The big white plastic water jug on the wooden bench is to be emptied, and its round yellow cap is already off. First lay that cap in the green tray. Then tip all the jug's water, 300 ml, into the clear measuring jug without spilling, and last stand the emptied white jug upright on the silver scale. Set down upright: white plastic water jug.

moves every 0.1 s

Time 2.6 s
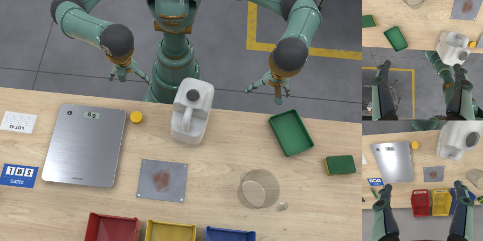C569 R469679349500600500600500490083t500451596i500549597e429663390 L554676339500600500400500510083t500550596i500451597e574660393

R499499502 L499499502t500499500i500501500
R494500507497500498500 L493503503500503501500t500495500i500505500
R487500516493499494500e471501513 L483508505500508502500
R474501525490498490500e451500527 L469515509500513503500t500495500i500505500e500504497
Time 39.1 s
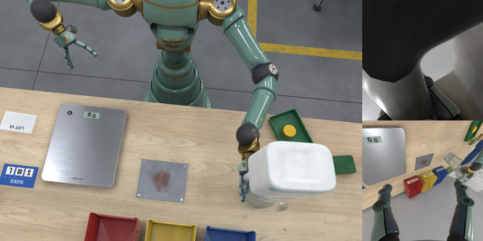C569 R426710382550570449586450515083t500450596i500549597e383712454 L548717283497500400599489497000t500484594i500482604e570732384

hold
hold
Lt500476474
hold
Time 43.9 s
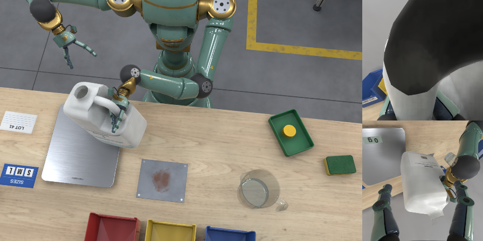C569 R425710382550570449586450515083t500450596i500549597e383712454 L448713329471499404409531527000t500484594i500482604e516743379

L463533488506502516500
L470530488506502515500
L479525490505502513500
L486522493504502511500
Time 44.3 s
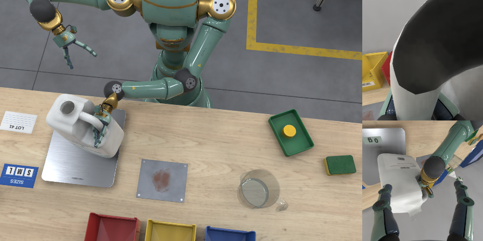C569 R425710382550570449586450515083t500450596i500549597e383712454 L434727323469499405405509531000t500484594i500482604e504746386

L491519495504502509500t500476475e491500505
L495516497503501507500
L498509499502501505500
hold
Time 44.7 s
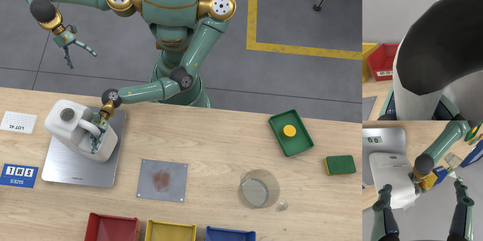C569 R425710382550570449586450515083t500450596i500549597e383712453 L430735321467499406406498533000t500484594i500481604e501747388

hold
hold
hold
Lt500476475
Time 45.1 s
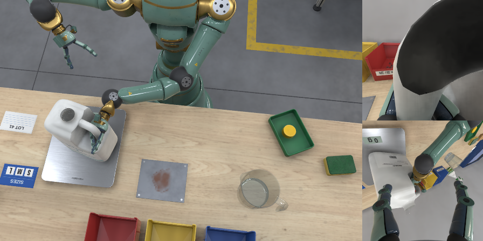C569 R425710382550570449586450515083t500450596i500549597e383712453 L431735321467499406406497533000t500483594i500481604e501747388

hold
hold
hold
Lt500476474
